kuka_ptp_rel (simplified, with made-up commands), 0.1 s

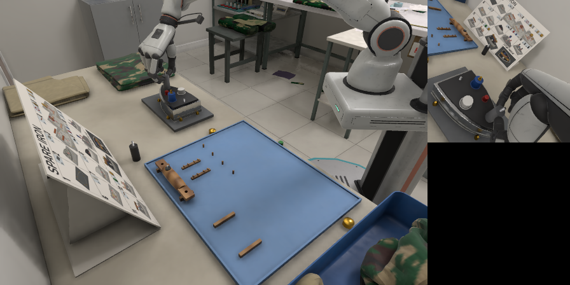R joints 10 53 57 19 74 -107, 804 8 98, 0 0 -100, 50 87 0, 7, tips 20 46 155, 28 85 156, 9 64 99, -14 59 87, -31 58 79. Torso joints 466. Base. Camera 537 955 551, 7 -79 -61, -100 -8 -2

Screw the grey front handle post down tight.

GRIP(0.0)
SET_thumb({thumb_x -0.3, thumb_y -3.7, thumb_z 1.5})
SET_index({index_x -1.6, index_y 3.9, index_z 1.5})
